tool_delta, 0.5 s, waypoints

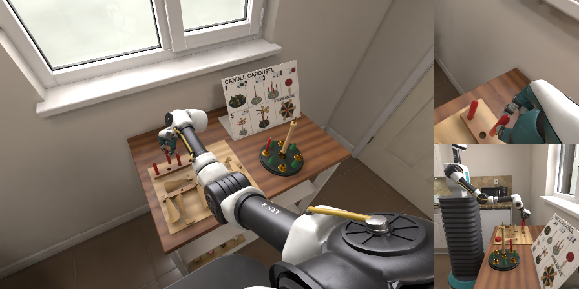R -201 657 533, -17 97 -19, -81 -3 59, 2, tips 15 34 124, 16 58 125, 6 45 63, -10 42 56, -22 41 51. Base. Head -28 49. Camera 1560, 0 75 66, 100 0 0

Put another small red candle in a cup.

R391458465480493533498t503512497i502489496m500500500r499502499l501499501 B500500500
